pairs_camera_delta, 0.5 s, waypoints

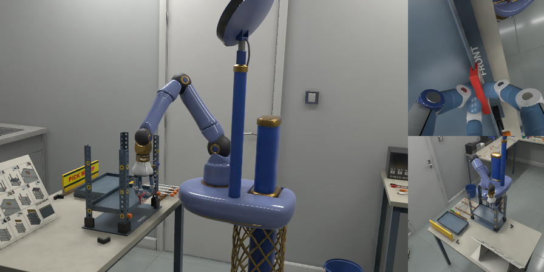R -267 251 1853, -6 98 18, 41 18 -89, 2, tips 0 -6 146, 10 10 145, -6 1 145. Base. Camera 738, 3 -98 -20

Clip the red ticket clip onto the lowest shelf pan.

position x=-2 y=+5 z=+2 grip=+27 thumb thumb_x=+0 thumb_y=+23 thumb_z=-16 index index_x=-25 index_y=-18 index_z=-20 middle middle_x=+27 middle_y=-13 middle_z=-22 | base forward=+0 left=+0 turn_left=+0.0
